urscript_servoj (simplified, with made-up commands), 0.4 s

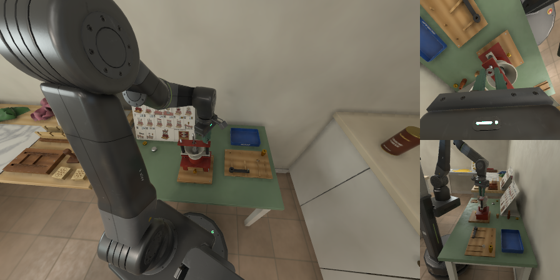R joints 77 29 94 0 57 -72, 91 -442 258, 0 0 -100, 10 100 0, 19. Torso joints 489. Base. Head -61 50. Camera -134 -69 776, 31 -56 -77, -88 -48 0
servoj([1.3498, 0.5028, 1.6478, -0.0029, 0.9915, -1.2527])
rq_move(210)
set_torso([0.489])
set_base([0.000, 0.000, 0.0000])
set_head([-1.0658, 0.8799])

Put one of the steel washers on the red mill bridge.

servoj([1.3611, 0.5040, 1.6538, -0.0007, 0.9845, -1.2656])
rq_move(254)
set_base([0.000, 0.000, -0.0003])
